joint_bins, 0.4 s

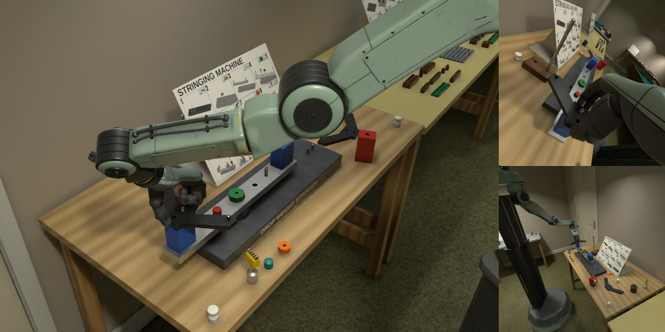R joints -68 43 34 -30 -102 126, 391 479 180, -2 -4 -100, 52 -85 3, 48, tips 20 23 149, 30 89 150, 8 89 150, -13 52 68. Torso joints 838. Base. Camera -418 601 895, 76 -27 -59, -33 -94 1

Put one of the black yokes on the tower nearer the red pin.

128 128 126 128 129 129 73 128 128 128 128 128 128 128 128 128 128 128 128 128 128 128 128
